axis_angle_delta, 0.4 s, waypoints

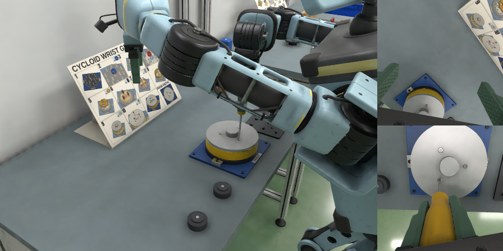R 356 37 195, 0 0 -100, 26 -97 0, 27. L 618 188 301, 0 0 -100, 60 -80 0, 110. Base. Camera 12 855 688, 46 -70 -54, -84 -54 0

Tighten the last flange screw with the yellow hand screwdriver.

right position: 0.1 0.0 -0.2; rotation: 0.00 0.00 1.00 30.5; gripper: 0.0
left position: 0.0 0.0 0.0
base: 0.0 0.0 0.0
